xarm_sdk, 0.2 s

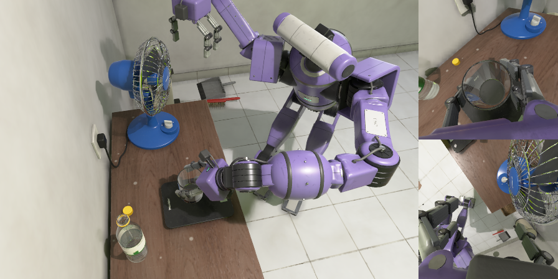R 420 -341 1160, 0 0 -100, 0 -100 0, 128. L 724 -164 896, 4 -74 -67, -100 -6 0, 74. Camera 1118 170 1662, -56 -36 -74, -54 84 0
right.set_servo_cartesian([419.5, -341.4, 1160.3, 180.0, 0.0, 0.0])
right.set_gripper_position(849)
left.set_servo_cartesian([724.4, -163.6, 896.5, 179.7, -48.1, -86.2])
left.set_gripper_position(492)

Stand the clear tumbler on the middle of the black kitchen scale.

right.set_servo_cartesian([418.9, -341.3, 1160.8, 180.0, 0.0, 0.0])
right.set_gripper_position(850)
left.set_servo_cartesian([730.5, -160.5, 890.6, 179.6, -48.1, -84.9])
left.set_gripper_position(346)
